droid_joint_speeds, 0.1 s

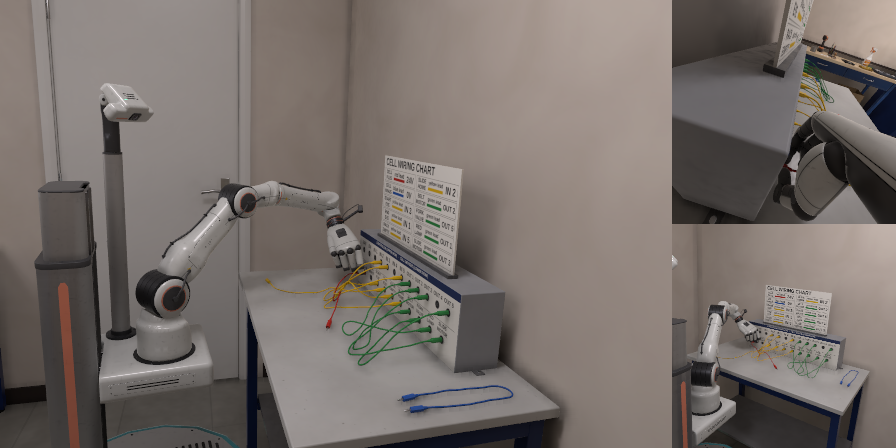R joints -26 41 61 -76 110 102, 737 139 48, 31 -8 -95, -20 -98 2, 0, tips 22 52 155, 26 81 158, 9 64 89, -14 61 79, -31 59 72. Torso joints 283. Base. Camera 16 -1390 573, 37 91 -20, 93 -37 4

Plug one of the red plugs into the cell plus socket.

[-0.06, -0.29, 0.50, 0.07, -0.35, 0.20, 0.93, 0.008, -0.010, 0.000, -0.010, 0.026, 0.000, 0.000, 0.000, 0.060, 0.000, 0.000, 0.000, 0.010, -0.030, 0.020, -0.001, 0.000, 0.000, 0.00]
